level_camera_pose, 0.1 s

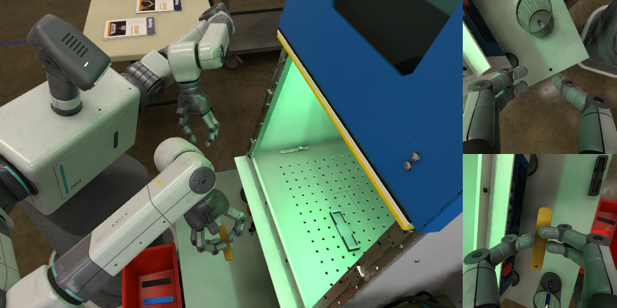R -9 665 358, 36 91 -22, -87 25 -43, 8, tips 0 -14 129, 12 7 130, -12 15 131. L -85 670 692, 14 95 -26, -92 22 33, 34, tips 0 26 146, 12 -25 146, -12 -25 147. Camera 1625, 0 73 69, 100 0 0
R498666339536591478413525457008t500500500i500500500m500500500 L479668423514595474408522533034t500500500i500500500m500500500

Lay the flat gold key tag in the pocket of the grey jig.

R506660341542588480415531458000t500502499m500496498
